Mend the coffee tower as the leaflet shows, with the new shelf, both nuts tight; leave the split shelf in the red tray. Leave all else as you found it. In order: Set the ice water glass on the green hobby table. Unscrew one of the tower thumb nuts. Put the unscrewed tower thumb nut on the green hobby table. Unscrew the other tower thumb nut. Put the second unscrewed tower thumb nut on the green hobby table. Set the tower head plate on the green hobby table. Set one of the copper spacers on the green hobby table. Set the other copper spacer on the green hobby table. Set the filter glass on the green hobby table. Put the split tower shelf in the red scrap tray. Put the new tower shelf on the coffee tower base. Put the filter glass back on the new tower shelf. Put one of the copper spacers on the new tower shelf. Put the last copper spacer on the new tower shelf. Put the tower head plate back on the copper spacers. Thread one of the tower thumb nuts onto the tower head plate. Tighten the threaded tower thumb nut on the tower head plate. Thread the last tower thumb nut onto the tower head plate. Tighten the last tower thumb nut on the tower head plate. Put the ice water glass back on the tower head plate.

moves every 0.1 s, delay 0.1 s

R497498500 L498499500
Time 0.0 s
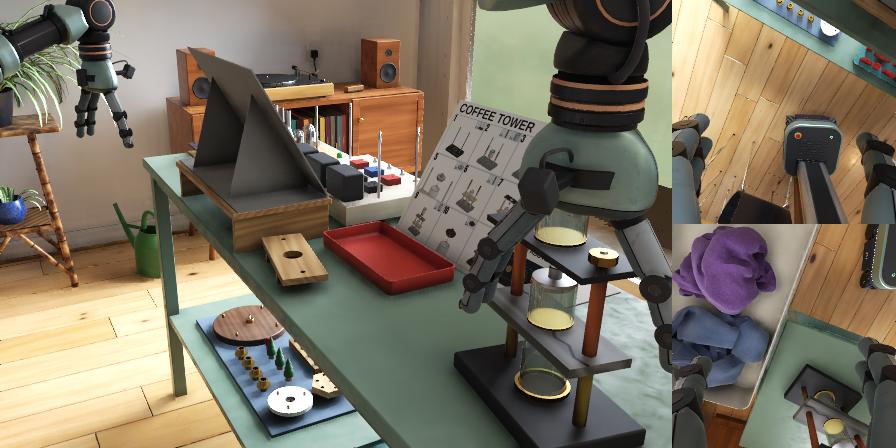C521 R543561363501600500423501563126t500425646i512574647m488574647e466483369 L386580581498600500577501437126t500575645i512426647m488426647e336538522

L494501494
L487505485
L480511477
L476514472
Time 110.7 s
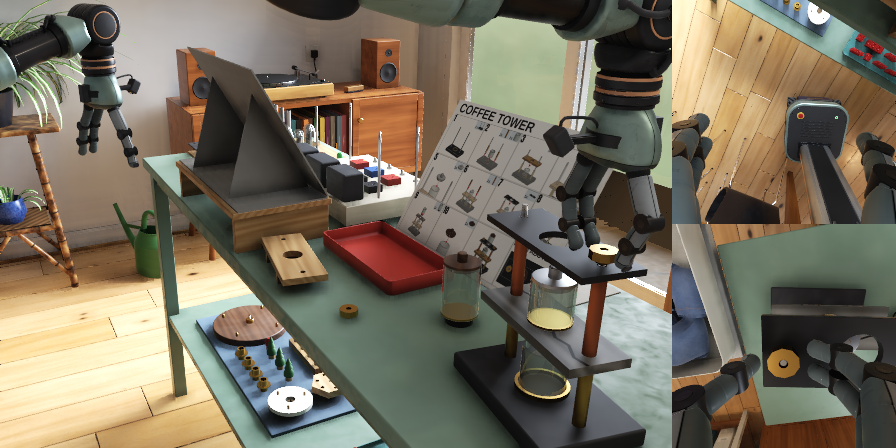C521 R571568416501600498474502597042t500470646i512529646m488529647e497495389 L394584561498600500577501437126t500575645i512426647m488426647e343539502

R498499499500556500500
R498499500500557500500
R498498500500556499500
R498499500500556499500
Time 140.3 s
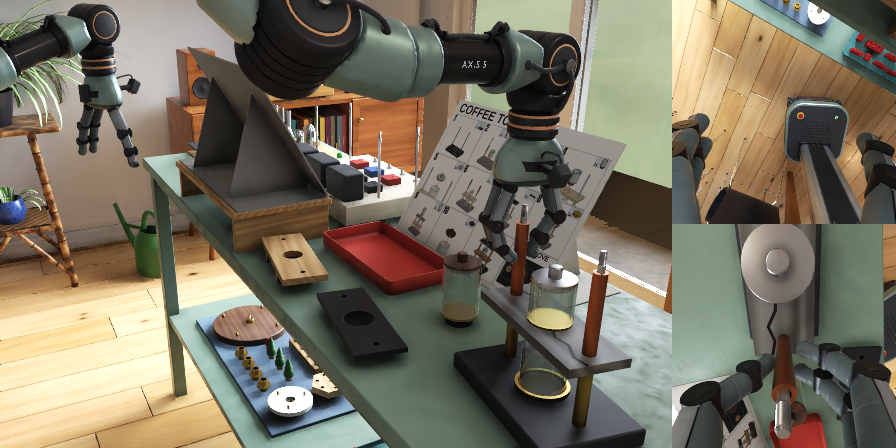C521 R558585453501600501404501472016t500484645i512518646m488515647e491514414 L394584561498600500577501437126t500575645i512426647m488426647e343539502

Rt500499500i500496501m500495500
Rt500499500i500496501m500495500
Ri500495500m500494500
Ri500494500m500494500
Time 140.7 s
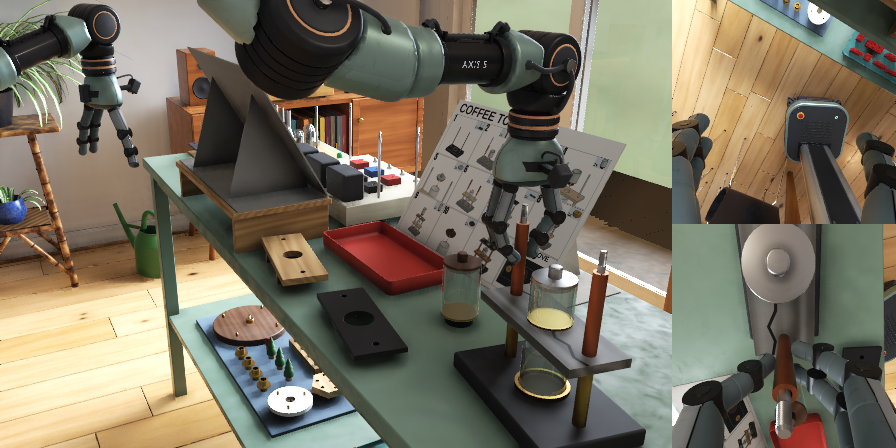C521 R558585453501600501404501472011t500484646i512514647m488510647e491514414 L394584561498600500577501437126t500575645i512426647m488426647e343539502

Ri500494500m500499500
Ri500495500
Rm500501499
Rt500506498i500496498m500493498
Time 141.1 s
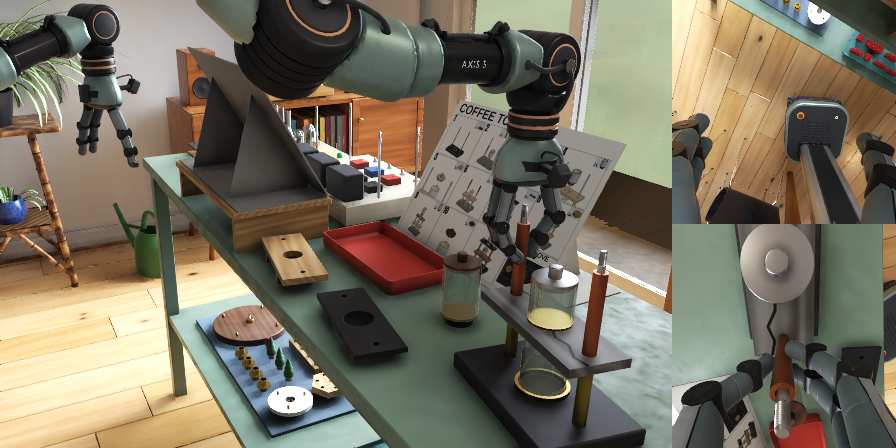C521 R558585453501600501404501472008t500483646i512509647m488508647e491514413 L394584561498600500577501437126t500575645i512426647m488426647e343539502

R499498500t500509497i500495497m500491497
R498495500t500508497
R498491500t500508497i500494497
R499486499t500509496i500493497
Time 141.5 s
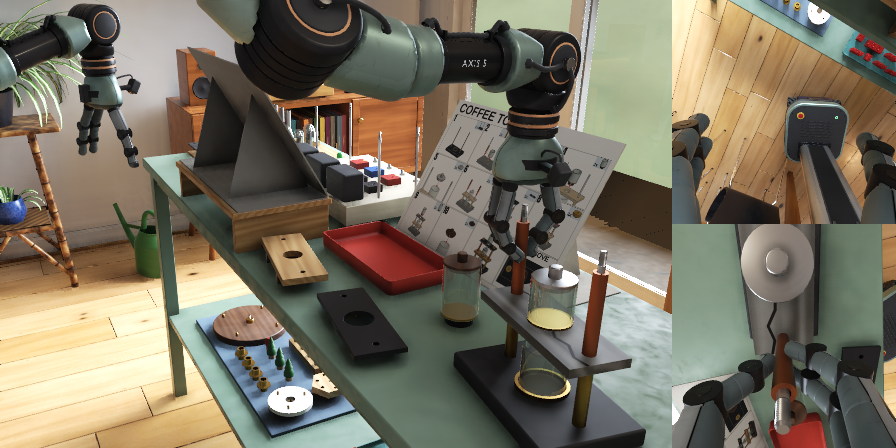C521 R558584453501600501404501472005t500485646i512509647m488504646e491514413 L394584561498600500577502437126t500575645i512426647m488426647e343539502

R500482499
R499480499t500510496i500492497
R498480500t500511496i500491496m500493497
R498480499t500512495i500490496m500492497
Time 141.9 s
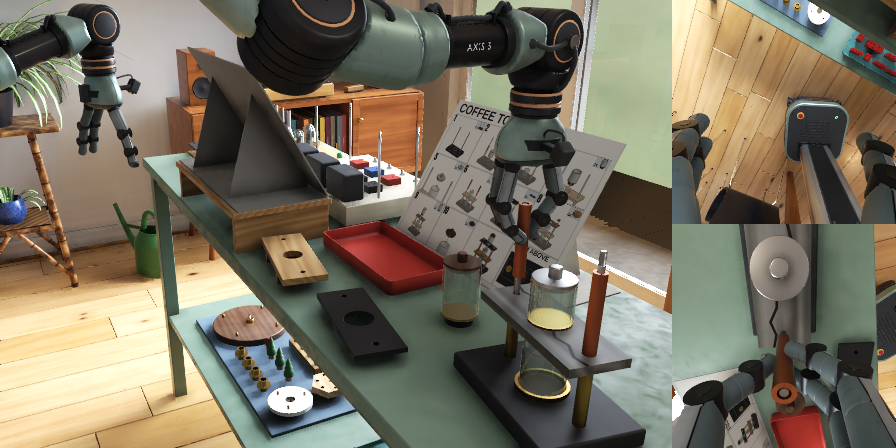C521 R558577453501600501404501472004t500486645i512509647m488504646e492513411 L394584561498600500577501437126t500575645i512426647m488426647e343539502

R499480498i500489495m500492496
R498480499
R498480499
R498480499
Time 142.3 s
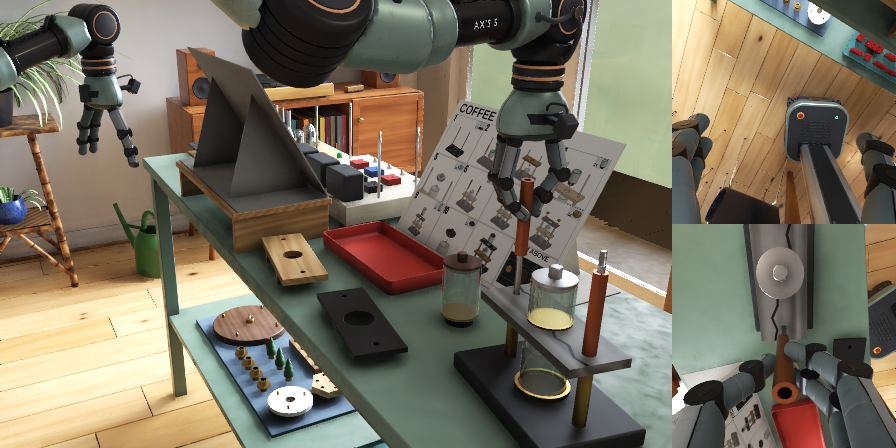C521 R558569453501600501404501472003t500486645i512509646m488504646e493511408 L394584561498600500577501437126t500575645i512426647m488426647e343539502

R498480499
R498480499
R498480500
R498479500
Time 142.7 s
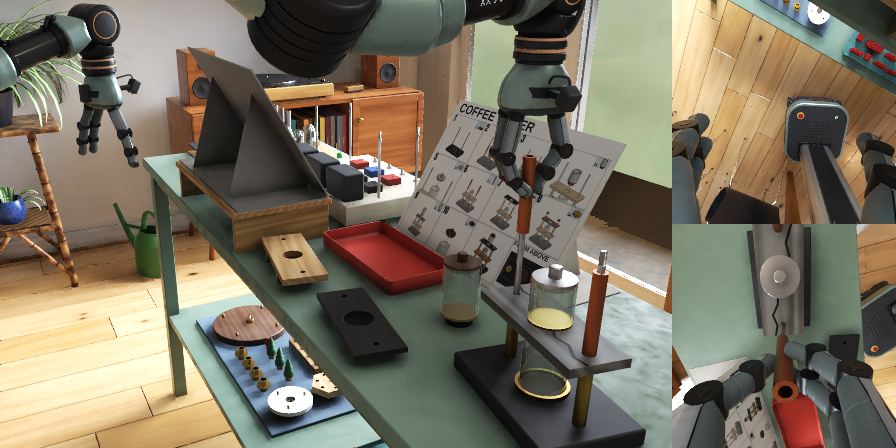C521 R558562453501600501404501472003t500486645i512508646m488504646e495508405 L394584561498600500577502437126t500575645i512426647m488426647e343539502

R498478501
R499479500
R500481500
R499485500m500494497
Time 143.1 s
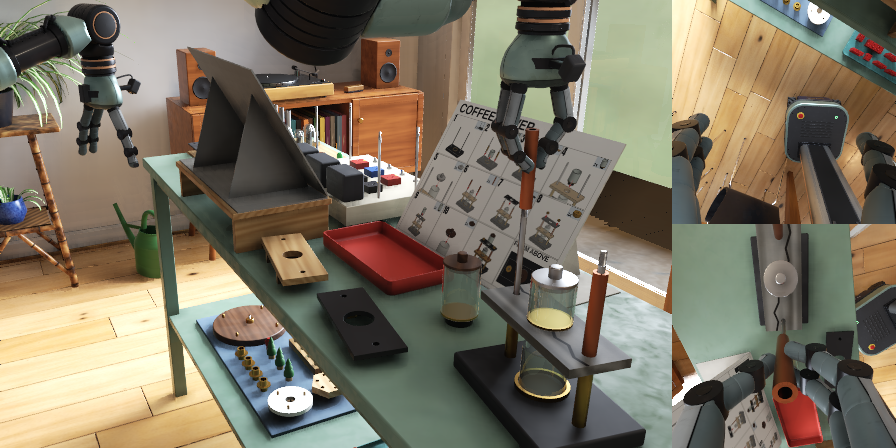C521 R559554453501600501404501472003t500486645i512508646m488504646e497505404 L394584561498600500577501437126t500575645i512426647m488426647e343539502

R498489500
R498493500
hold
hold
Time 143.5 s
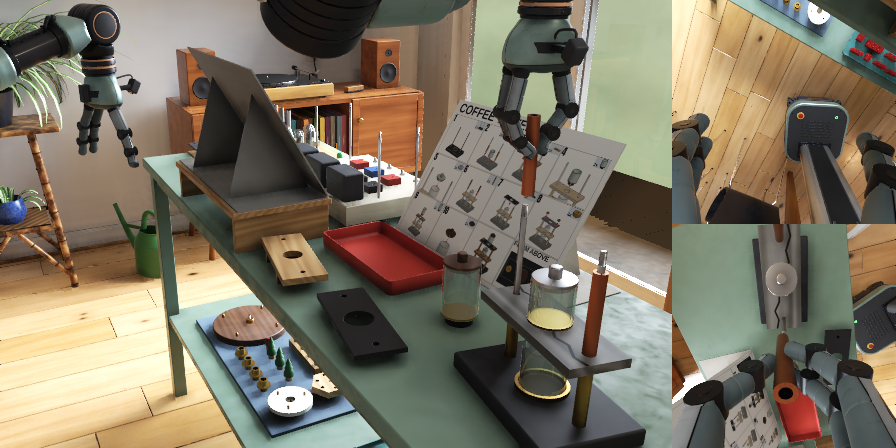C521 R559550453501600501404501472003t500486645i512509646m488504646e498503404 L394584561498600500577502437126t500575645i512426647m488426647e343539502

hold
R492498502
R485499506
R477502509
R472507513
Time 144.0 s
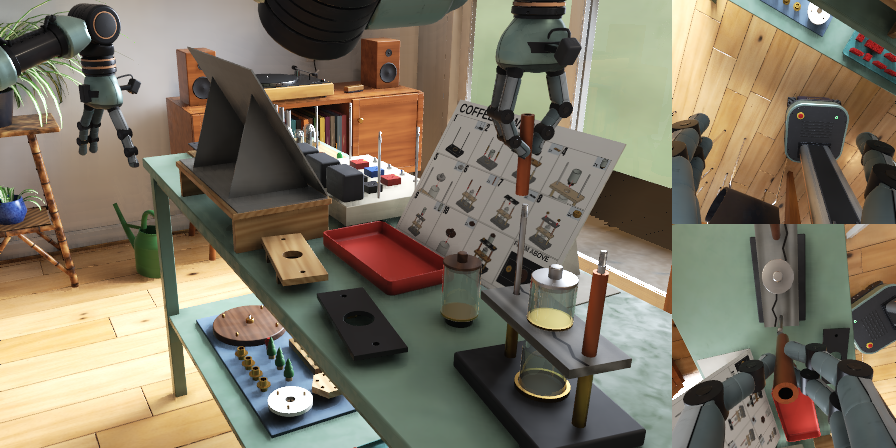C521 R556550454501600501404501472003t500486645i512509646m488504646e497504403 L394584561498600500577502437126t500575645i512426647m488426647e343539502

R471517515
R473526515
R473531515
R474531515
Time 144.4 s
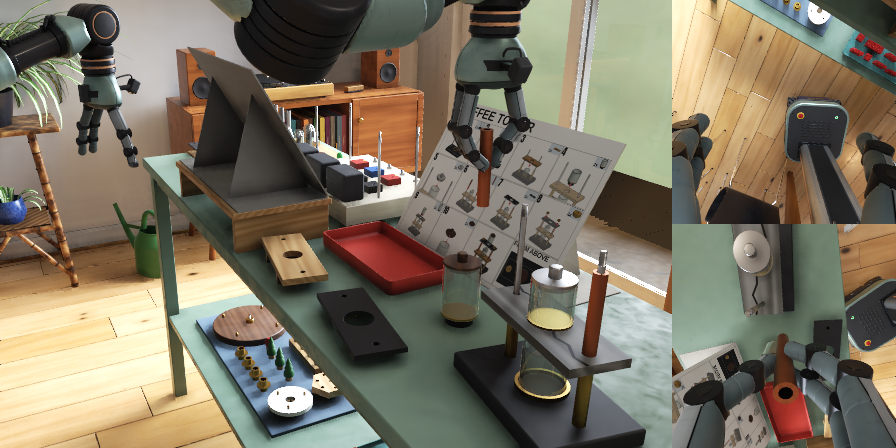C521 R545558460501600501404501472003t500486645i512509646m488504646e492510402 L394584561498600500577502437126t500575645i512426647m488426647e343539502

R480534512
R487538509
R492541506
R494544504
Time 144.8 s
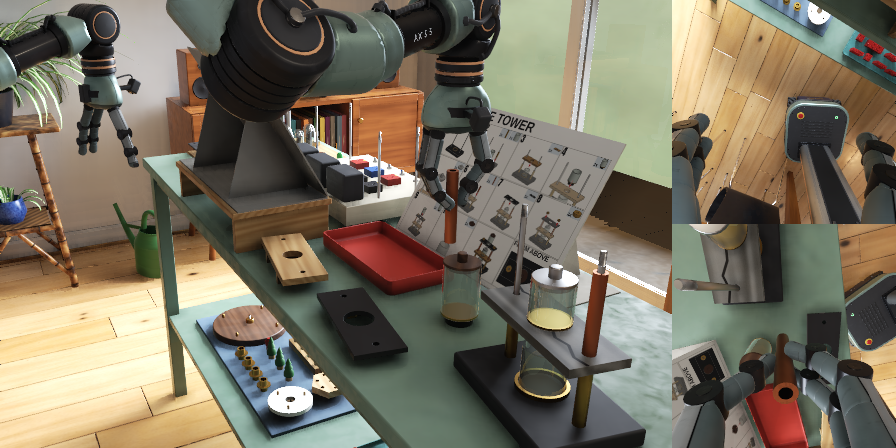C521 R537573465501600501404501472003t500486645i512509646m488504646e484519406 L394584561498600500577502437126t500575645i512426647m488426647e343539502

R495542503
R494540504t500512495i500489495m500495498
R495537503
R497533501
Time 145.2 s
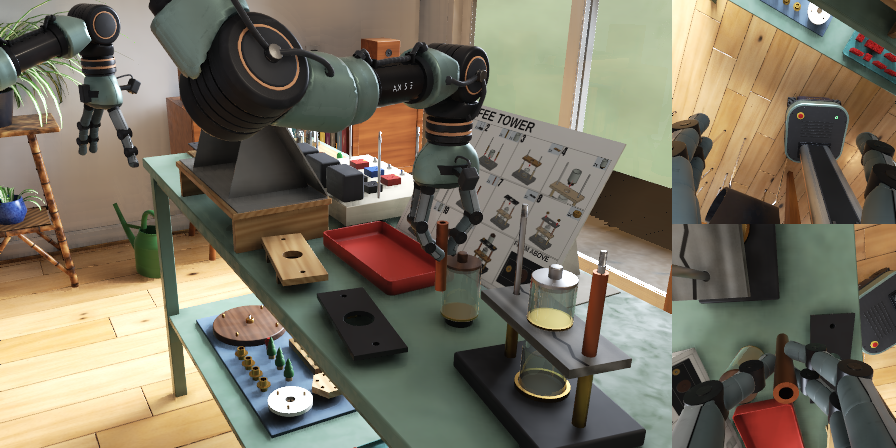C521 R535592467500600501404501472003t500486645i512509646m488504646e478525413 L394584561498600500577502437126t500575645i512426647m488426647e343539502

R497531499
R496530499
R497522499
R499513500
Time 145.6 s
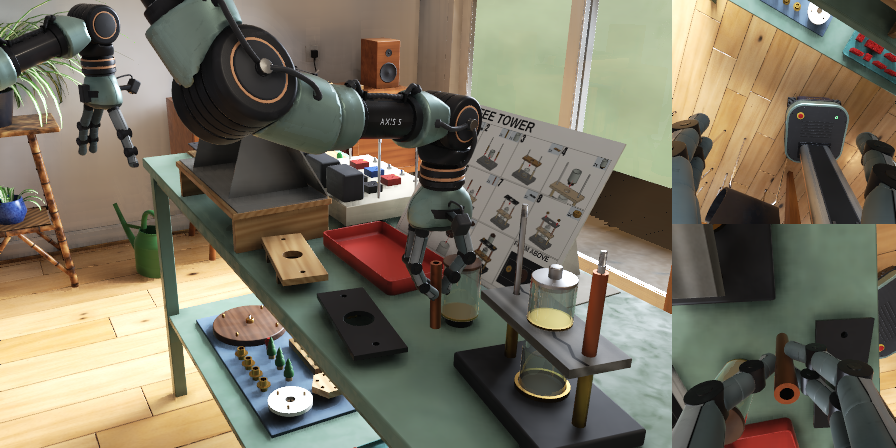C521 R534606467501600501404501472003t500486645i512509646m488504646e475528419 L394584561498600500577501437126t500575645i512426647m488426647e343539502

R500507499
R499506500
R498506500
R499505500
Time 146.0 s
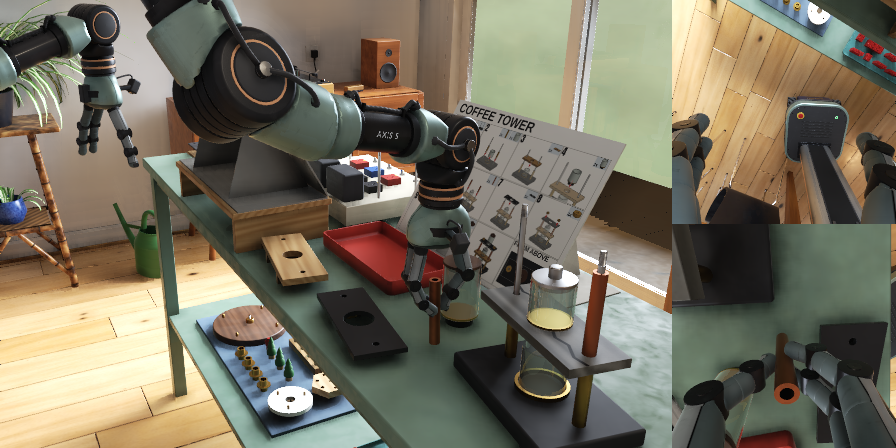C521 R534611467501600501404501472003t500486645i512509646m488504646e475528421 L394584561498600500577501437126t500575645i512426647m488426647e343539502

R499504499
R500502500
hold
hold
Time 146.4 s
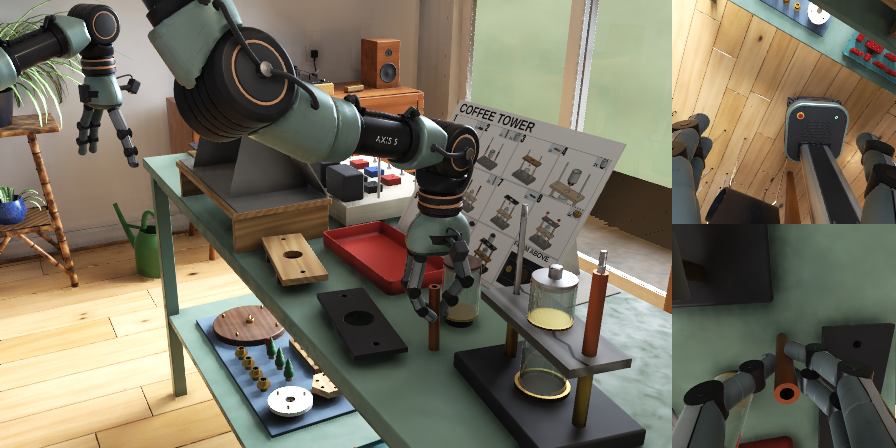C521 R534614467501600501404501472003t500486645i512509646m488504646e475528422 L394584561498600500577501437126t500575645i512426647m488426647e343539502

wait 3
R499498499
hold
Ri500488494
R499499499
hold
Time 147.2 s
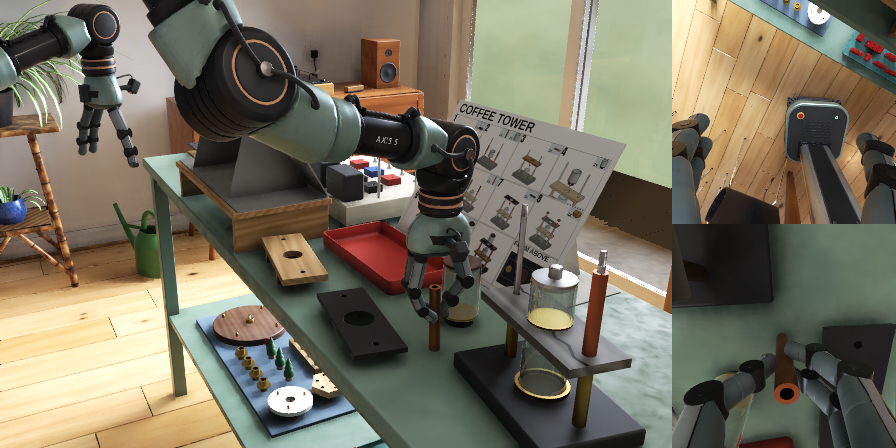C521 R534614467501600501404501472003t500486645i512509646m488504646e475528422 L394584561498600500577501437126t500575645i512426647m488426647e343539502

hold
R500497500500500502500
R501497500501500503500t500509496i500491496m500496499
Rt500503499i500497499m500499500
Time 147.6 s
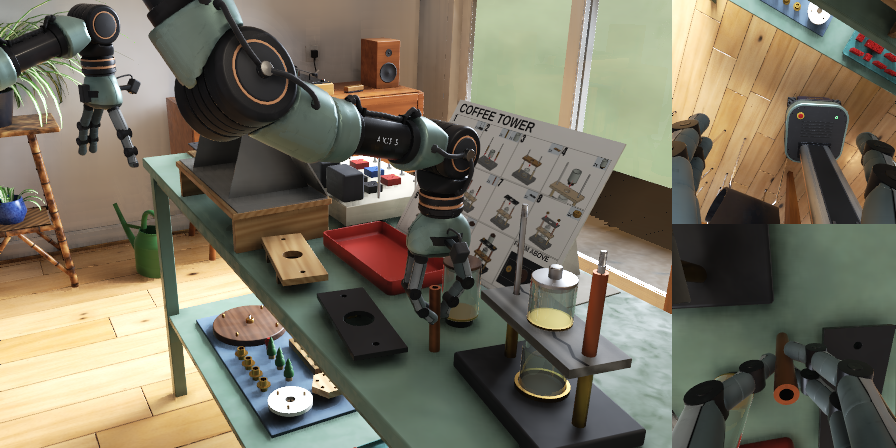C521 R534614467500600501404500472003t500486645i512508646m488504646e475528423 L394584561498600500577501437126t500575645i512426647m488426647e343539502

R500499499500500501500t500499500i500501500m500501500
R499498500t500498500i500502500m500502499
Rt500498500
hold
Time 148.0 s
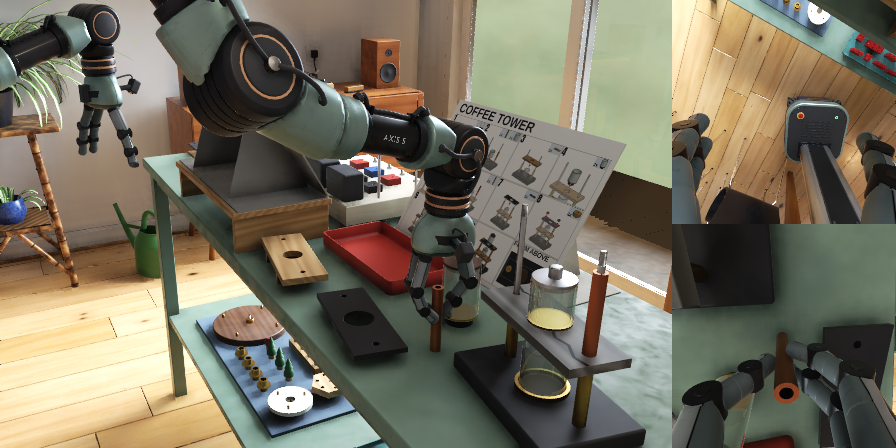C521 R535614467498600501404498472007t500484646i512511647m488506647e477527424 L394584561498600500577501437126t500575645i512426647m488426647e343539502

Rt500497499i500503499m500504500
Rt500495500i500507500m500512501
Rm500511501
Rt500499500
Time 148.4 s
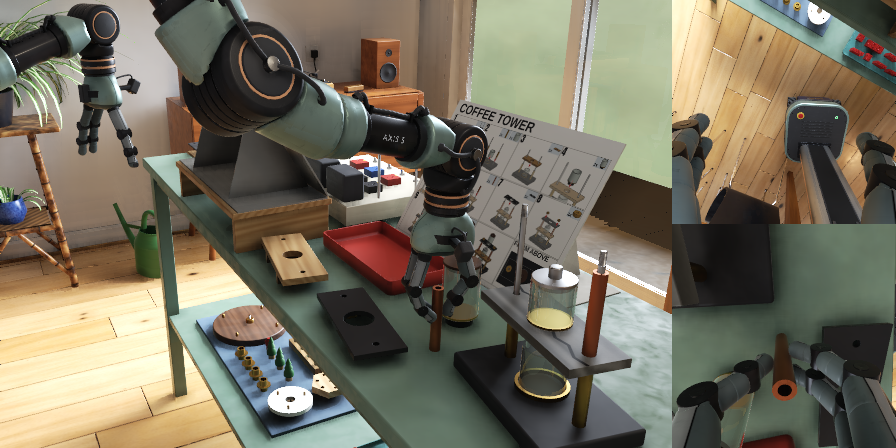C521 R535613467498600501404498472014t500481645i512514646m488510646e477527424 L394584561498600500577501437126t500575645i512426647m488426647e343539502

Rt500498500i500505500m500506500
Rt500497500i500505500m500506500
hold
hold
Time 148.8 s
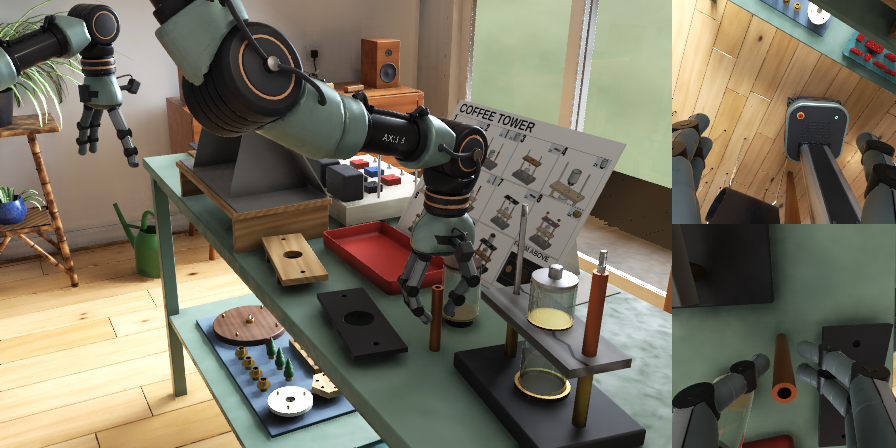C521 R535614467498600501404498472025t500478645i512520647m488520647e476527424 L394584561498600500577501437126t500575645i512426647m488426647e343539502

Rt500496500i500504500m500504500
Rt500492500i500508500m500508500
hold
hold
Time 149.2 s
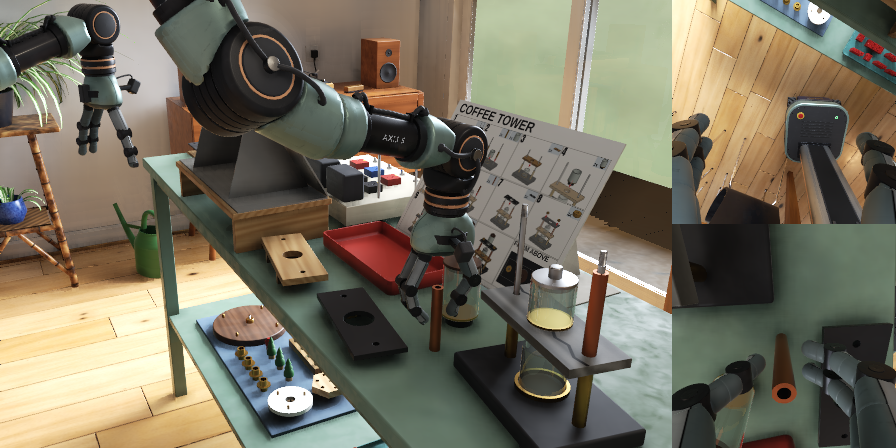C521 R535614467498600501404498472035t500473645i512525647m488525647e476527424 L394584561498600500577501437126t500575645i512426647m488426647e343539502

hold
Ri500501500
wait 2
R499492500t500499500i500501500m500501500
R499483500500500499500t500498500i500502500m500502500
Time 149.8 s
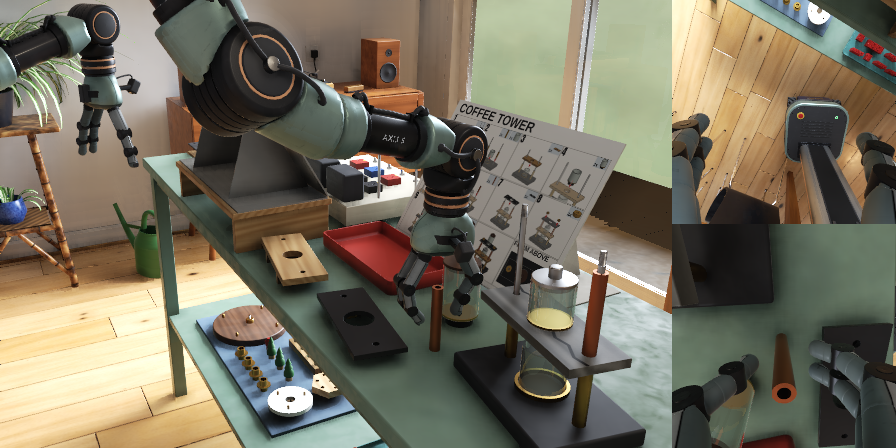C521 R535614467498600501404498472045t500469645i512530647m488530647e476527424 L394584561498600500577501437126t500575645i512426647m488426647e343539502

R498474499500501498500
R496468498500502498500t500498500i500503500m500502500
R498462498500502498500i500502500
R501458498500503499500t500498500i500502500m500502500
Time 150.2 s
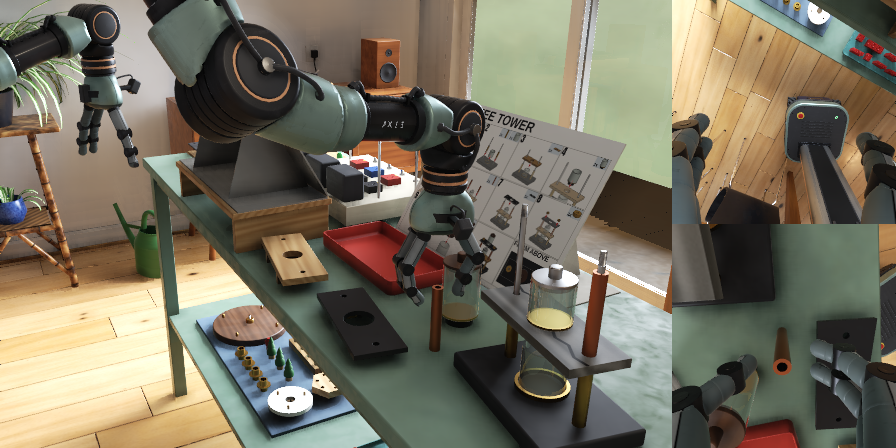C521 R534604467500600501404500473048t500467645i512532647m488532647e476527417 L394584561498600500577501437126t500575645i512426647m488426647e343539502

R503454496500504500500
R504451495500505500500
R505449493500506500500i500501500
R505450491500506500500
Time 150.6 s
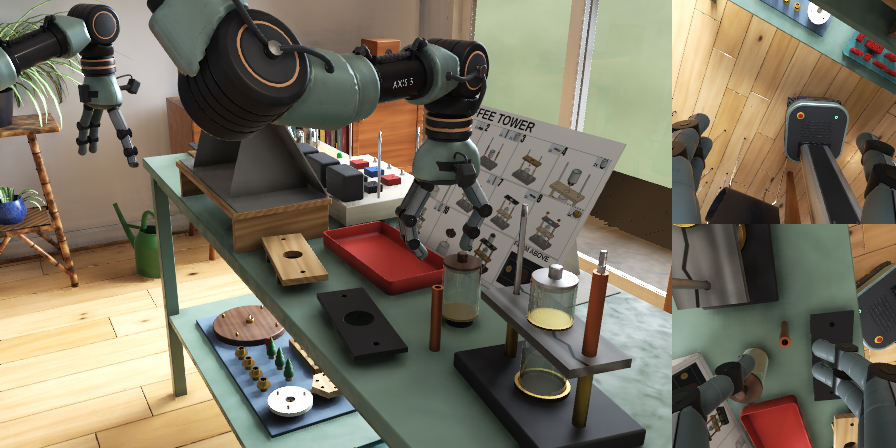C521 R536585465502600501402502478051t500465645i512533647m488533647e479523409 L394584561498600500577501437126t500575645i512426647m488426647e343539502

R508457486500506501500
R514463479500506501500
R521470472500506500500
R526475466500507500500
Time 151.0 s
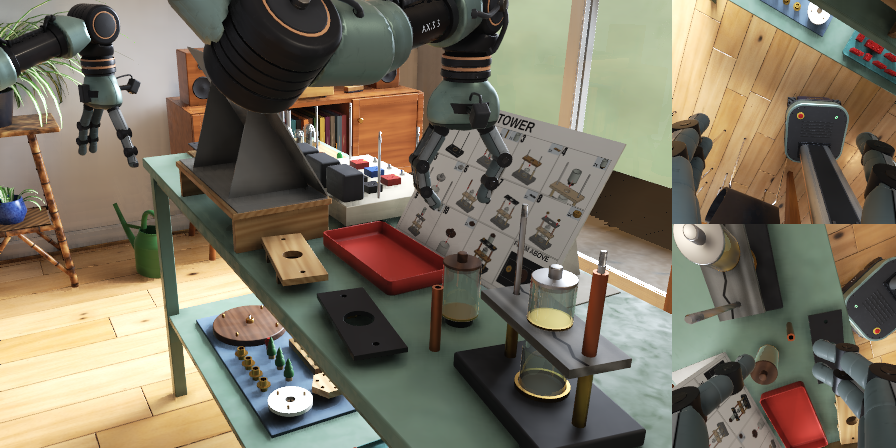C521 R540567460501600501401501487052t500465645i512534647m488534647e488513400 L394584561498600500577501437126t500575645i512426647m488426647e343539502

R527483463500507501500
R526490463500507500500
R524496461500507500500
R522500460500507500500
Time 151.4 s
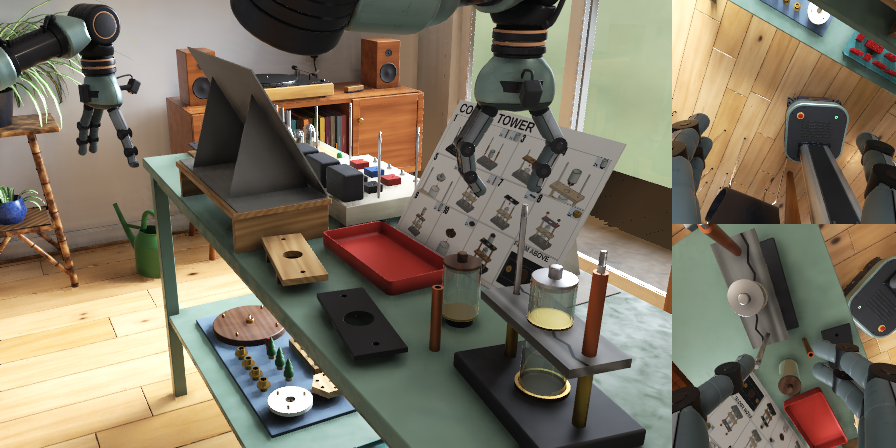C521 R552560445501600501400501497052t500465645i512534647m488534647e494500391 L394584561498600500577501437126t500575645i512426647m488426647e343539502

R523501458500507499500
R523502458500506499500
R522504460500506500500
R519506466500507500500
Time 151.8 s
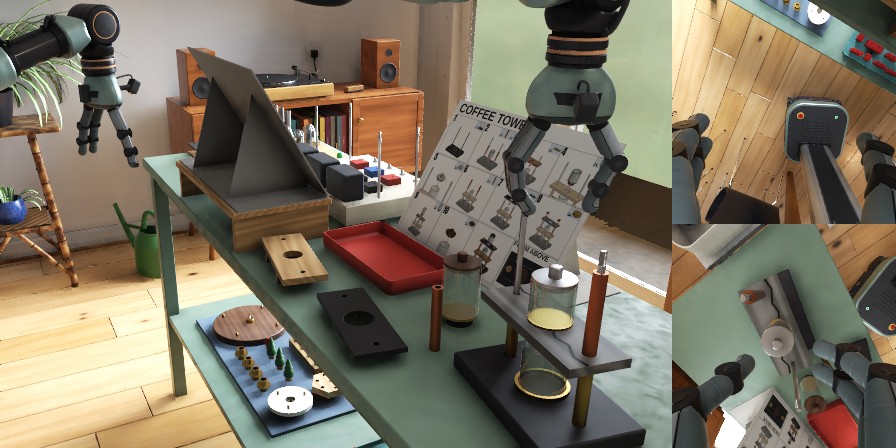C521 R563561428501600501400501507052t500465645i512534647m488534647e496492386 L394584561498600500577501437126t500575645i512426647m488426647e343539502

R514512473499506499500
R508518481499505499500
R502525490
R499528496
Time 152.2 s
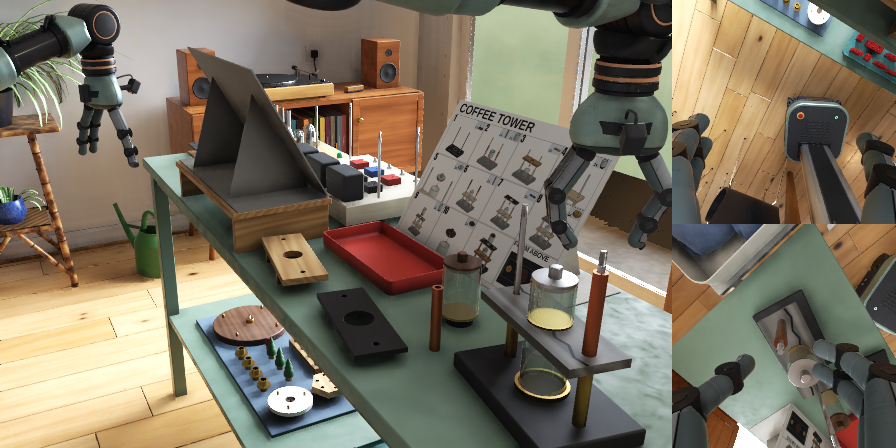C521 R570566416501600501401501516052t500465645i512534647m488534647e497494389 L394584561498600500577501437126t500575645i512426647m488426647e343539502

R498530499
R499527499i500499500
R499520501
R499512501t500501500m500499500
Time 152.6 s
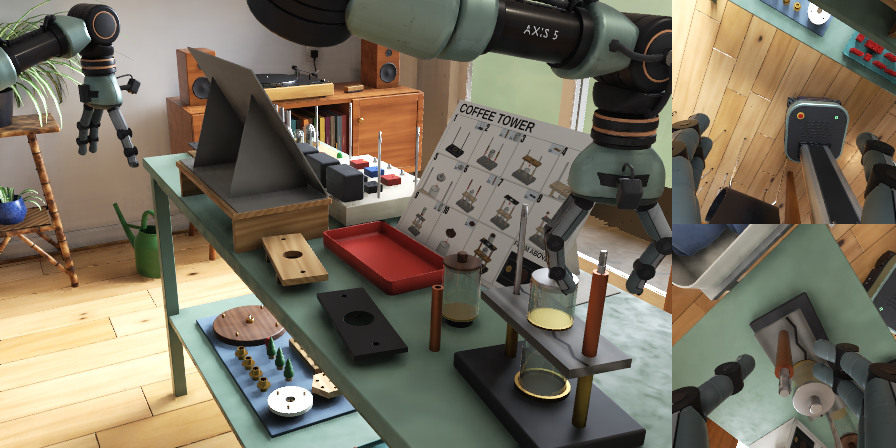C521 R570579415501600500401501516052t500465645i512534647m488534647e496501395 L394584561498600500577502437126t500575645i512426647m488426647e343539502

R499508501
R499505500
hold
hold
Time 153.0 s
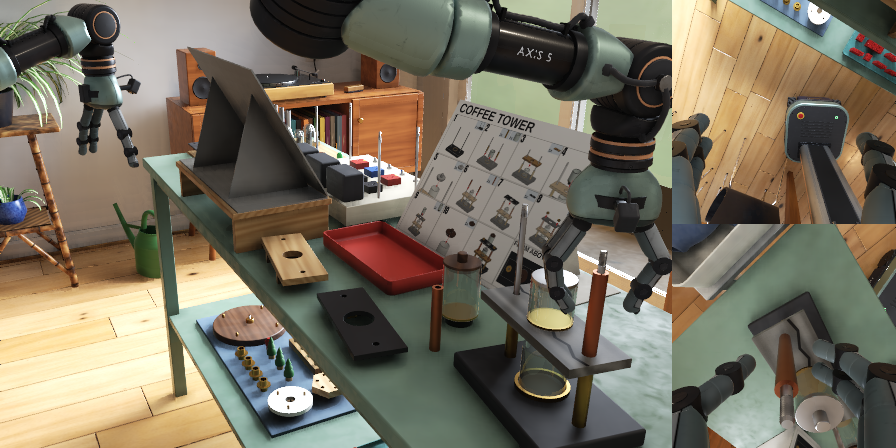C521 R570584416501600500401501516051t500466645i512533647m488533647e496503399 L394584561498600500577502437126t500575645i512426647m488426647e343539502

R499498499
hold
hold
R498499501t500504500i500496500m500495500
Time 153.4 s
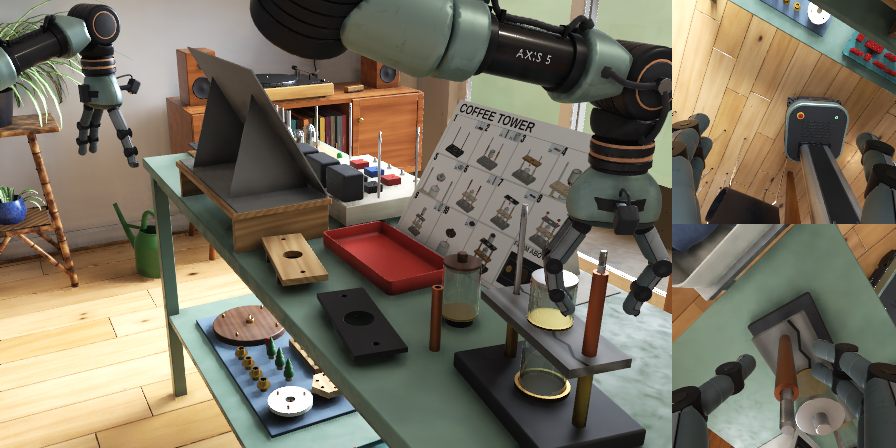C521 R570584415501600500401501516050t500466645i512533647m488533647e496503399 L394584561498600500577502437126t500575645i512426647m488426647e343539502

R498500501t500505500i500495500
Rt500505500i500495500m500494500
Rt500505500i500495500m500494500
Rt500505500i500495500m500494500
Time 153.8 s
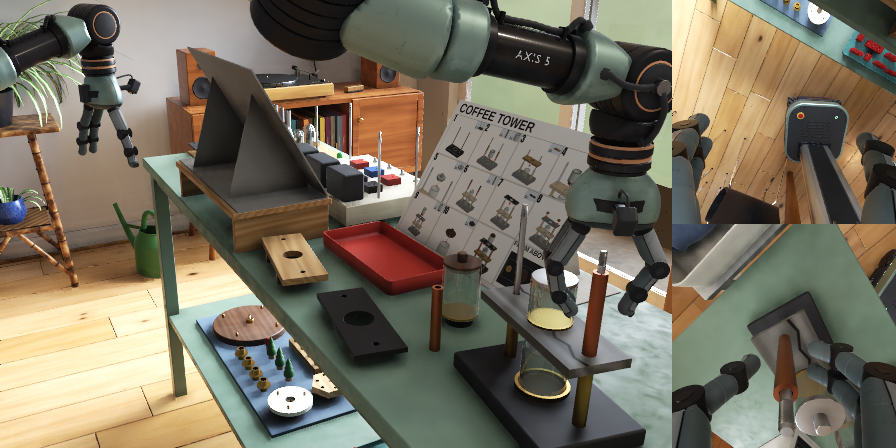C521 R570584416501600500401501516041t500470645i512529647m488528647e496503400 L394584561498600500577501437126t500575645i512426647m488426647e343539502

Rt500505500i500495500m500494500
Rt500505500i500495500m500494500
Rt500505500i500495500m500494500
Rt500505500i500495500m500494500
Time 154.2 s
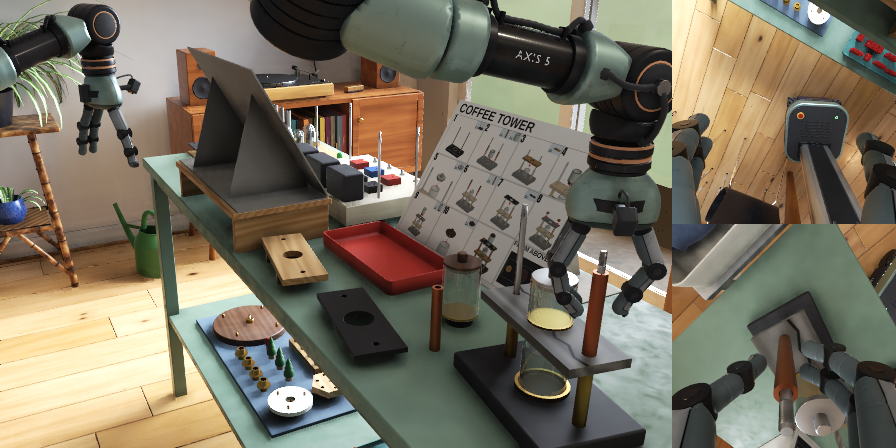C521 R570584416501600500401501516028t500477645i512523647m488521647e496503400 L394584561498600500577501437126t500575645i512426647m488426647e343539502

Rt500505500i500495500m500494500
Rt500505500i500495500m500494500
Rt500505500i500495500m500494500
Rt500505500i500495500m500494500
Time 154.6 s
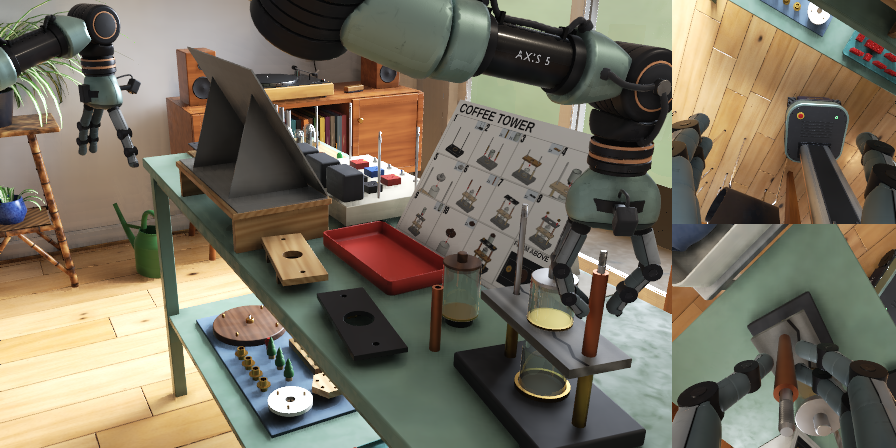C521 R570584416501600500401501516016t500483645i512517647m488514647e496503400 L394584561498600500577501437126t500575645i512426647m488426647e343539502

Rt500505500i500495500m500494500
Rt500505500i500495500m500497499
Rt500499500i500495500m500499499
Ri500495500
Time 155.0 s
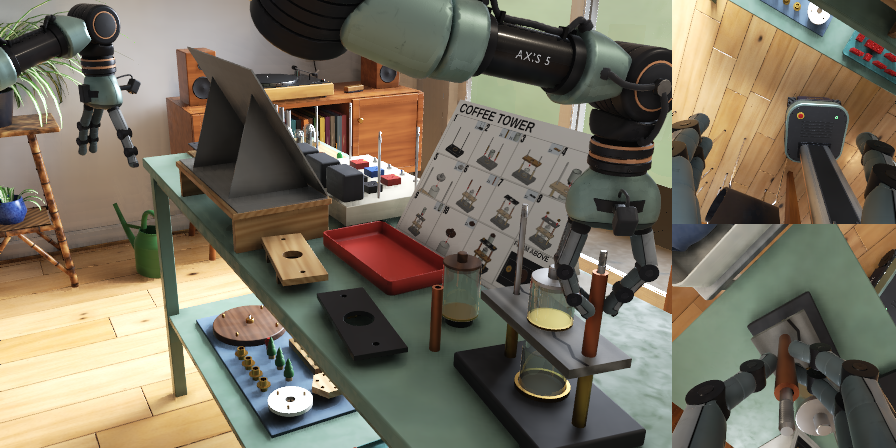C521 R570584416501600500401501516008t500486646i512512647m488511648e496503399 L394584561498600500577501437126t500575645i512426647m488426647e343539502

Ri500497499
Rt500507498m500496499
Rt500512496i500496498m500493497
R499498501t500512496i500495498m500492497
R498494501m500491496
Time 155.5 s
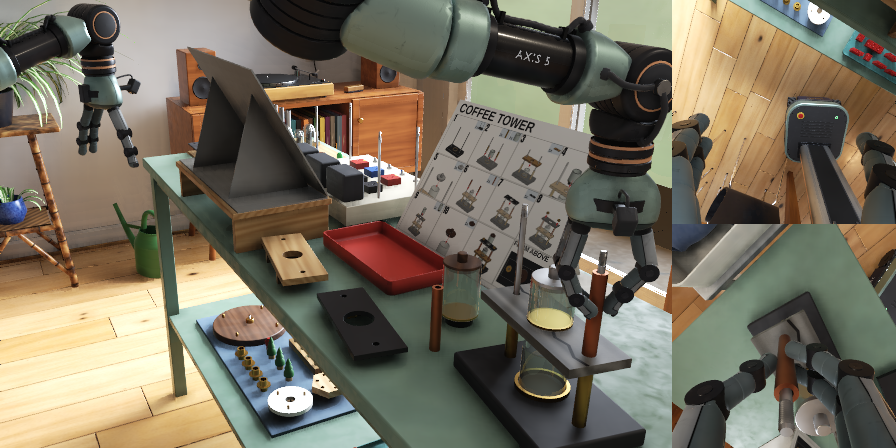C521 R570584416501600500401501516006t500487645i512509646m488510647e496503399 L394584561498600500577502437126t500575645i512426647m488426647e343539502

R498490500i500494497
R497485500t500510496m500490496
R497481500
R497480501t500511495
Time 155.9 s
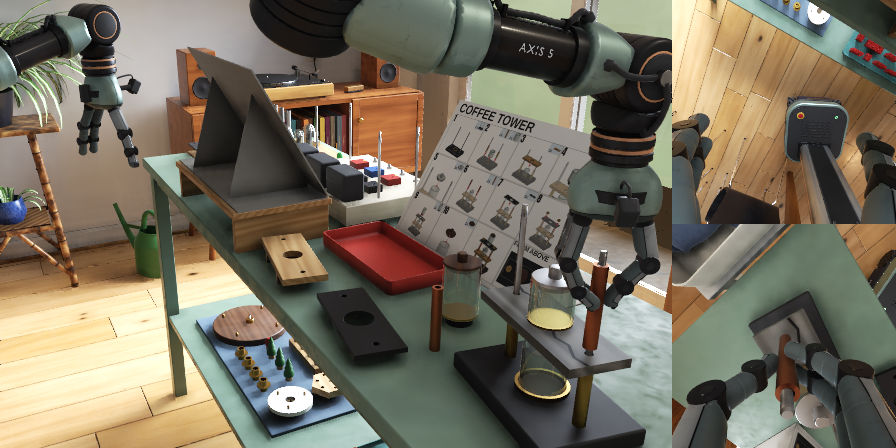C521 R570581416501600500401501516004t500488645i512508646m488510647e496502397 L394584561498600500577502437126t500575645i512426647m488426647e343539502

R497480501
R498480501
R498480502
R498479501
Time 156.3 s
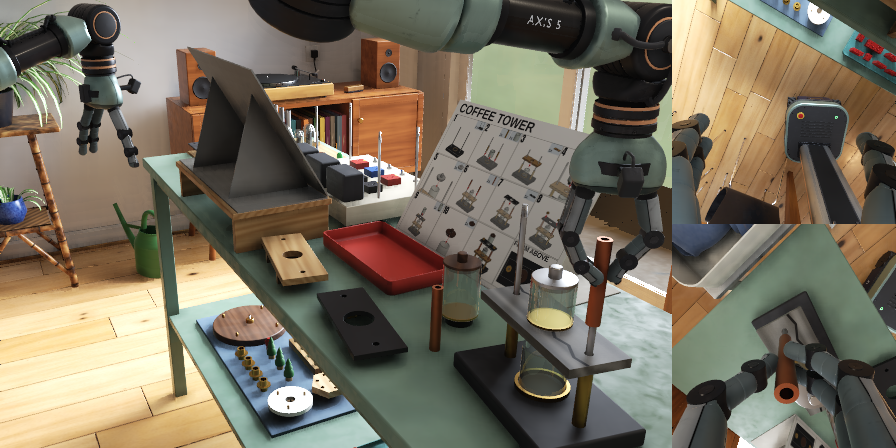C521 R570574416501600500401501516004t500488645i512508646m488509647e496498393 L394584561498600500577502437126t500575645i512426647m488426647e343539502

R498480501
R499480501
R499481501
R499480501
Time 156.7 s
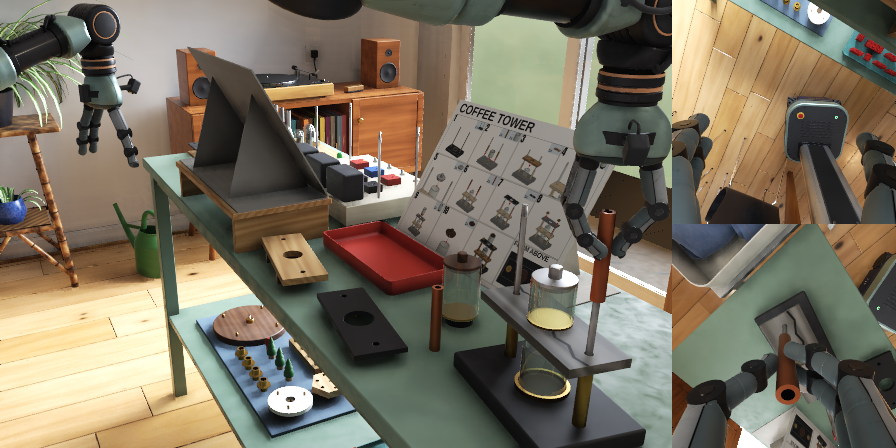C521 R571566416501600500401501516004t500488645i512508646m488510647e497494389 L394584561498600500577502437126t500575645i512426647m488426647e343539502

R499480500
R498480500
R498479499
R497479499
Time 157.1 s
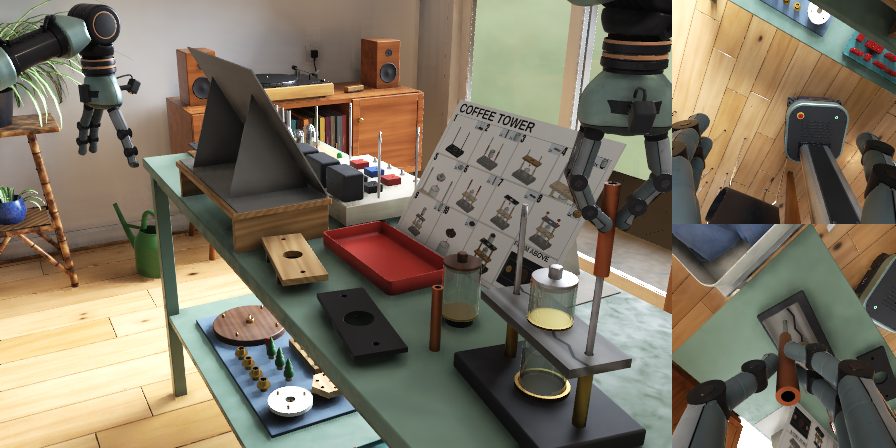C521 R571559416501600500401501516004t500488645i512508646m488510647e498489386 L394584561498600500577502437126t500575645i512426647m488426647e343539502

R497480498
R498484498
R498488499
hold
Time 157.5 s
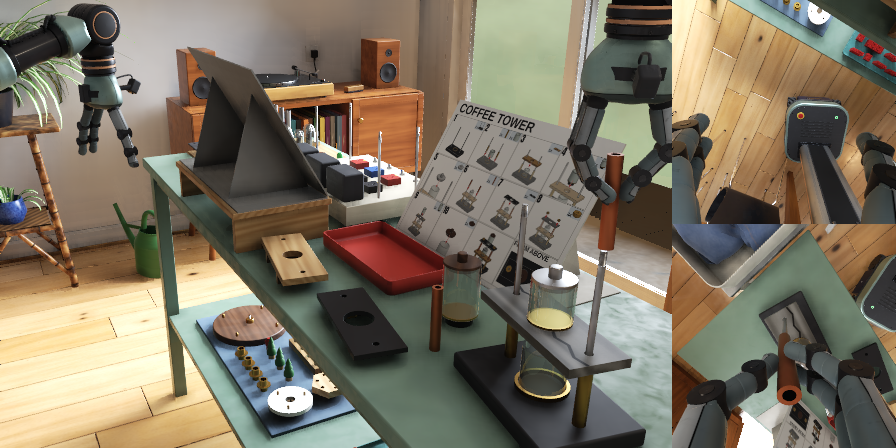C521 R571552416502600500401502516004t500488645i512508646m488510647e499483383 L394584561498600500577502437126t500575645i512426647m488426647e343539502

hold
hold
hold
hold
R497497499
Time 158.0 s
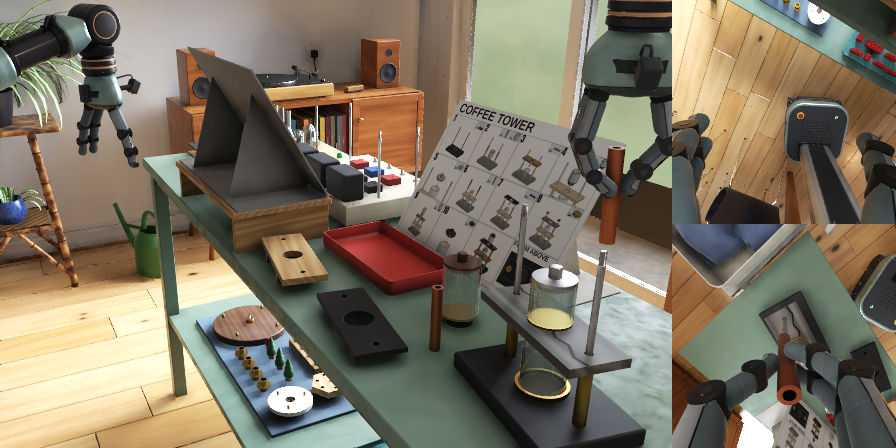C521 R571550416501600500401501516004t500488645i512508646m488510647e499482383 L394584561498600500577501437126t500575645i512426647m488426647e343539502

hold
hold
hold
R494499508
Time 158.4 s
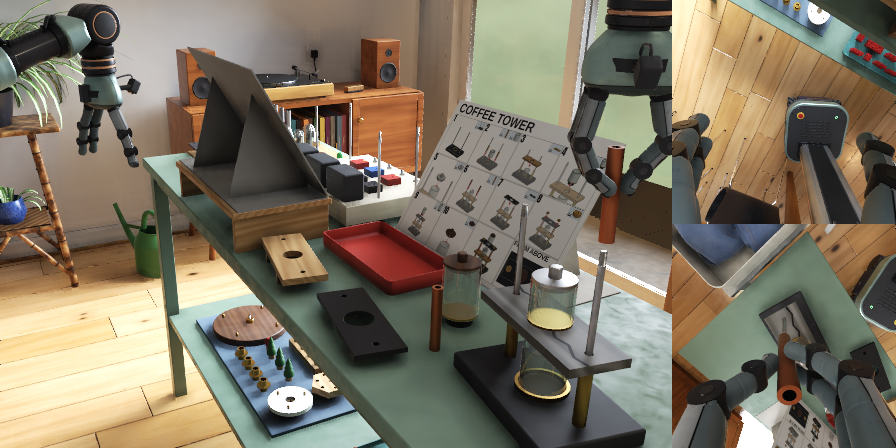C521 R570550416501600500401501516004t500488645i512508646m488510647e499481383 L394584561498600500577501437126t500575645i512426647m488426647e343539502

R490499517
R485499527
R482499535
R478501535
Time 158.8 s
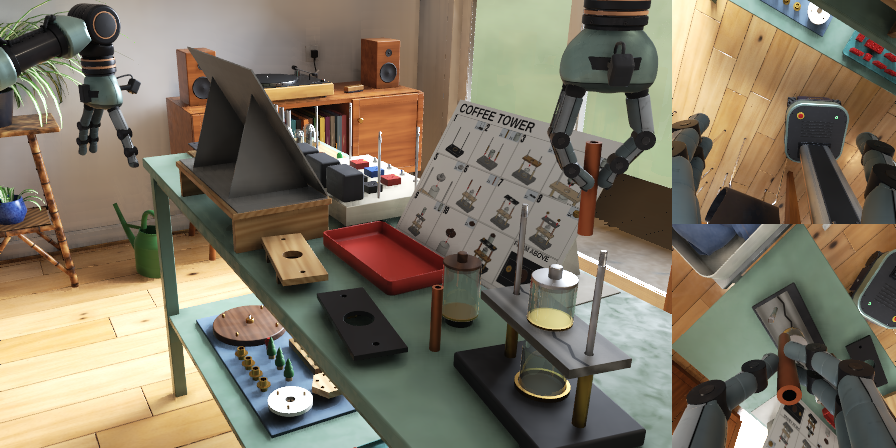C521 R566551424501600500401501516004t500488645i512508646m488510647e499483383 L394584561498600500577502437126t500575645i512426647m488426647e343539502

R474505532
R469511528i500496499m500489496
R466516523
R465523519501500501500
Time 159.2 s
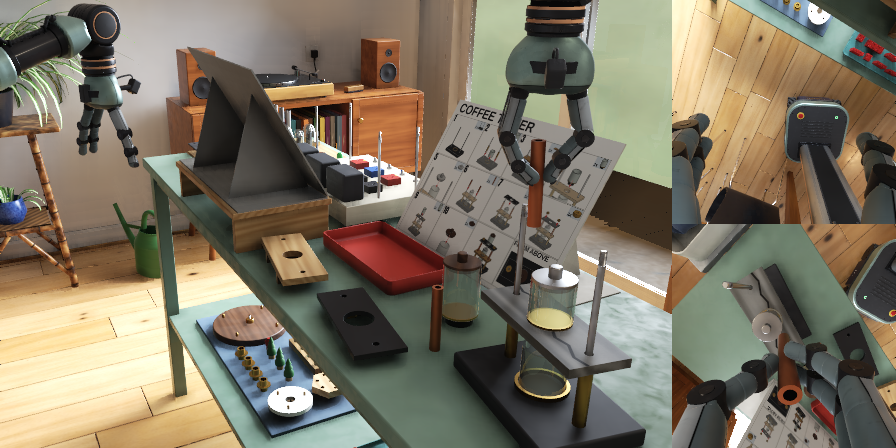C521 R555554437502600500401502516004t500488645i512509646m488510647e497488384 L394584561498600500577502437126t500575645i512426647m488426647e343539502

R467530515
R469535510502500501500
R471536507502500501500
R473537505502500501500
